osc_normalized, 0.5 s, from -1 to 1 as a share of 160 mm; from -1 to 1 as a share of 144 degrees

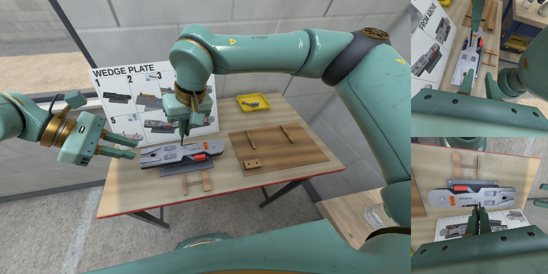R 419 4 170, 1 21 -98, -28 94 20, 4. L 380 149 172, 1 -71 -71, -100 -2 0, 26. Base. Head -10 52. Camera 151 -13 480, 61 -11 -79, -17 -98 0

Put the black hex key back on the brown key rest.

[-0.057, -0.095, 0.032, 0.066, -0.124, 0.365, 1.00, 0.000, 0.000, 0.000, 0.000, 0.000, 0.000, 0.52, 0.000, 0.000, 0.000, 0.000, 0.000]
